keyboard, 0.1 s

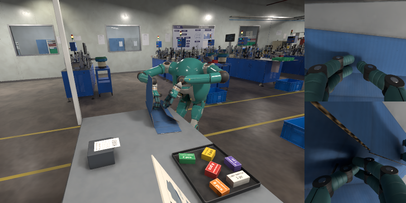R 11 484 1219, 6 85 -53, 64 -44 -63, 0, tips 0 -2 144, 12 3 145, -12 4 145. L 93 451 1170, -53 84 -13, 22 -1 -97, 5, tips 0 11 145, 12 -10 146, -12 -12 148. Base. Camera 1304, -1 33 94, 100 3 0

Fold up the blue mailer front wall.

L> d5 r3 e1 j2 z7
